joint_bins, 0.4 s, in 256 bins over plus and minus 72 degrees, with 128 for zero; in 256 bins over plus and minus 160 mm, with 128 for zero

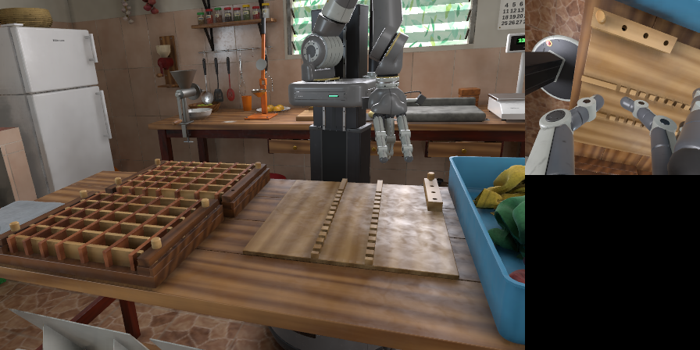R joints -79 28 -31 130 22 33 -14, 314 313 139, 0 0 -100, 87 49 0, 27, tips 0 -27 176, 30 124 157, 0 24 178, -30 125 157. Torso joints 830. Base. Camera 1355 626 418, -78 -55 -30, -56 82 -6

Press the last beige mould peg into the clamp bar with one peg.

99 138 121 118 136 135 182 45 128 128 128 128 128 128 128 128 128 128 128 128 128 128 128 128
